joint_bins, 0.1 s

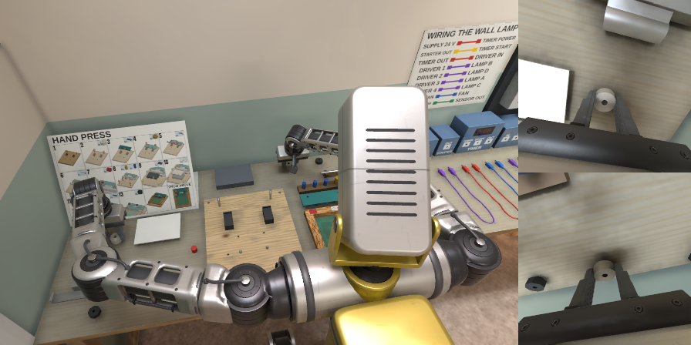R joints 94 -2 -111 46 -91 62 -129, 647 -11 24, 41 0 -91, 0 100 0, 33. L joints 91 75 -96 60 93 -85 -15, 420 598 23, 0 0 -100, 0 100 0, 31. Torso joints 322. Base. Camera -216 229 814, 72 -10 -68, -17 -99 -3

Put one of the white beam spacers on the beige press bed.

136 131 128 145 127 132 141 53 131 128 131 141 126 123 140 48 128 128 128 128
